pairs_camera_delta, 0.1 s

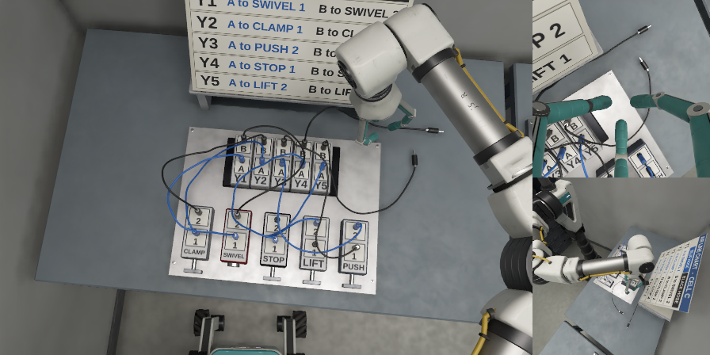R 227 -101 927, 29 22 93, 39 86 -32, 26, tips 0 -20 199, 17 9 200, -17 10 200. Base. Camera 1083, -1 -24 -97

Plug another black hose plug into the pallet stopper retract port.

position x=+32 y=+1 z=+13 rotation rx=-0.8 ry=+3.4 rz=-8.8 grip=+1 thumb thumb_x=+0 thumb_y=+0 thumb_z=+0 index index_x=+0 index_y=+0 index_z=+0 middle middle_x=-1 middle_y=+0 middle_z=+0 | base forward=+0 left=+0 turn_left=+0.0
